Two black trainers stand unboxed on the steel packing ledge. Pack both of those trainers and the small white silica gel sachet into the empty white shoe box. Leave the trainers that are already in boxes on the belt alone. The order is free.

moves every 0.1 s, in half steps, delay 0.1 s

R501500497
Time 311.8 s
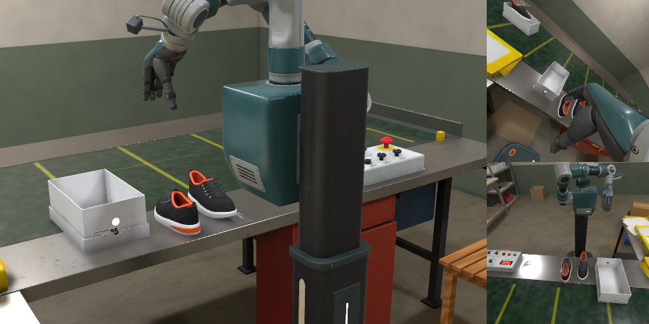C519 R454573572500600500445500584096t515488623i521606624m504606625r487607622l472604602e513516620

Rm500498500
Ri498500500m500481499r500489501l500498501
Ri496500500m500456485r500458494l502476507
Ri495500500m502444462r502436467l506446496
Rm502457456r503448447l507438468
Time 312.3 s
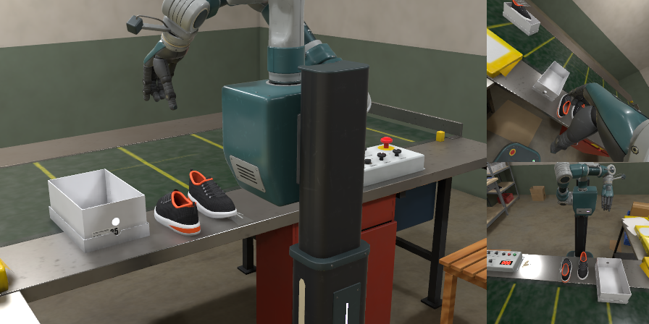C519 R454573572500600500445500584081t515488623i518606624m504563611r488565615l474579609e513516620

Ri498500500m502481467r502476454l504461454
Rr501496475l502487462
Rm500499494r500500493l500501484
Ri499499500m500500496r500500496l501500495
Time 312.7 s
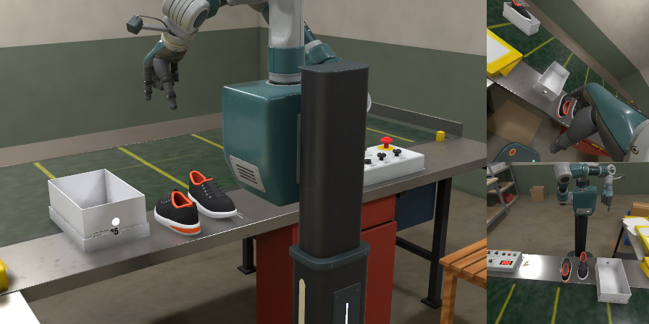C519 R454573572500600500445500584072t515488623i516605624m506544578r490540568l478539562e513516620

R504508511500496500500t500506501i499494501r500500498l501500497e517494507
R511518530500492500500t500511501i500489501e537492521
R522530554500484500500t500512501i500486499l500500499e548506551
R528540573500480500500t500511499i500487493e553530576
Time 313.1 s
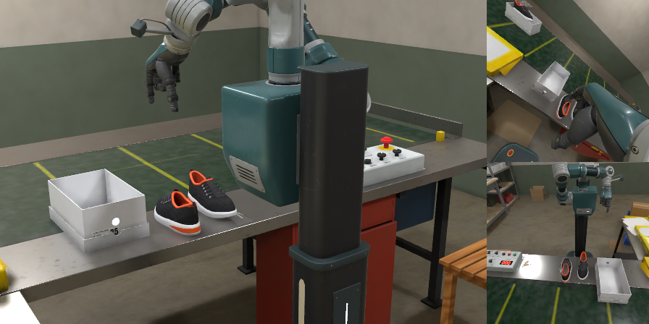C519 R456576578500600500440500580056t515498624i515594625m506544575r490540566l479539560e519516625

R531548587500476500500t500510494i500487486
R533548592500474500500t500512486i501488484
R535546591500474500500t500511484i500496492e576578598
R536548589503476501500t500506490i501497495
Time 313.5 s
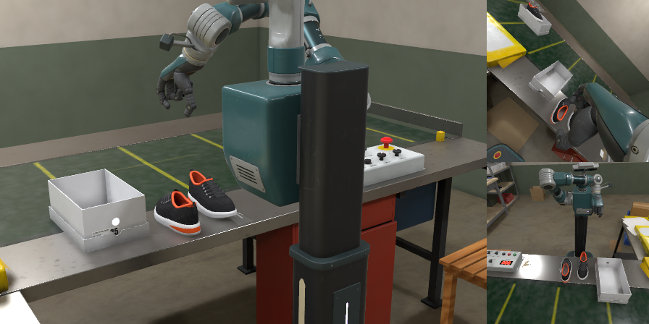C519 R463586597500600499427501568033t516512613i516578609m506544575r490540566l479539560e533528645

R536548589503476501500t500505494
R536548589500474500500t500504500i501495499m500500499r500500499l500500499
R536548589500474500500t500502498i500499500r500501500l501500500
R536548589500474500500t500503499i500496499r500500499l500500499
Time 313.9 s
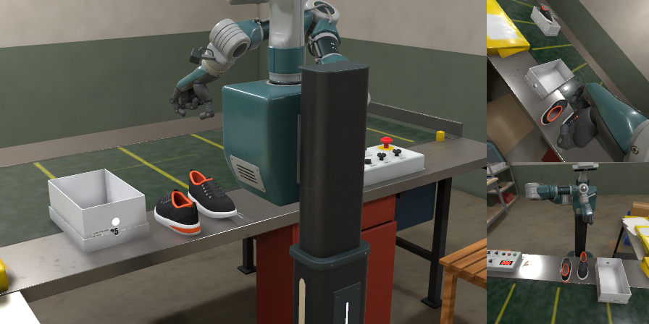C519 R470596616500600499416500554027t516517608i516575608m506544574r490540565l479539559e554546658

R539548586502474499500t501500499i500501500r500500501l501500500
R542548587502474499500e620574501
R546546586500474500500e619566487
R548544587500474500500e613562478
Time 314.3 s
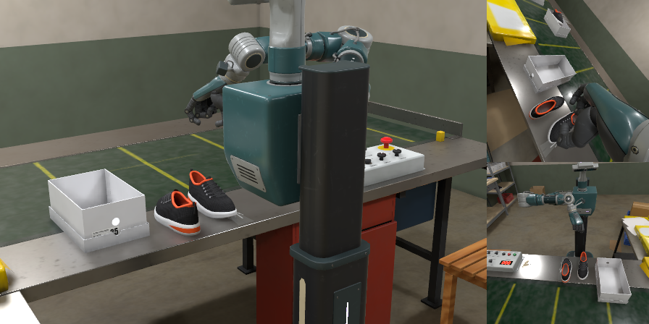C519 R479606634500600499407501537027t517518607i516576608m506544574r490540566l479539559e577561659

R549546589501474502500e600556470
R547546589503474501500
R550544586502474499500
R555544582502474499500
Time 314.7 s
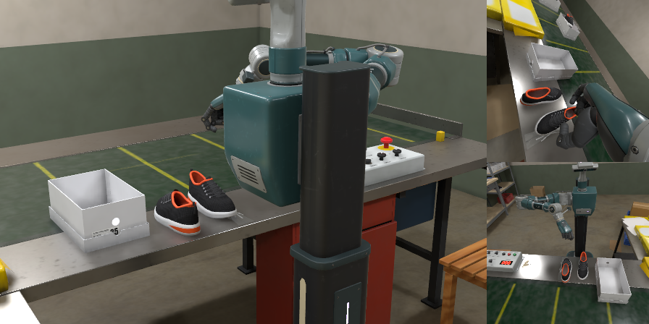C519 R489616653500600500402500520027t517518607i516576608m506544574r490540566l479539559e595571654

R560544578500472500500
R565544574500472500500
R568540571502474499500
R573538567502474499500
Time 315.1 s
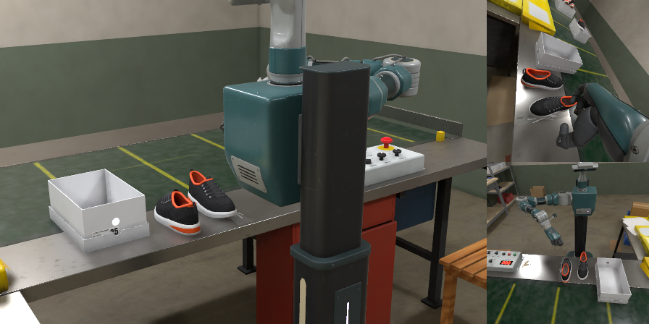C519 R502625669500600499400500501027t517518607i516576608m506544574r490540566l479539559e604577648

R576534564502474499500e529508479
R581534560500474500500
R584536557500474500500
R585538554502474499500
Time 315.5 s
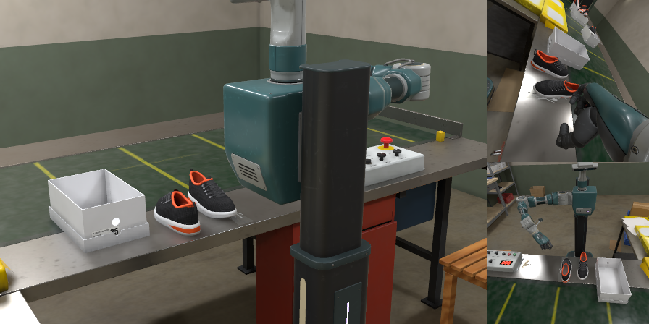C519 R519632682500600499401500483027t517518607i516576608m506544574r490540566l479539559e609579644

R585536554502474499500
R587538553502474499500
R583550553500476500500
R575562549500478500500
